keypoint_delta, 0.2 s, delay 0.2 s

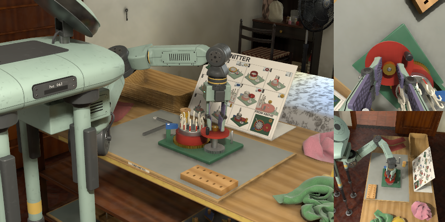R 174 642 1617, 0 100 0, -99 0 -15, 28. Base. Camera 763, 0 34 94, 100 -1 0

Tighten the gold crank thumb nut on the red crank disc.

R500500500470499503530499498 B500500500
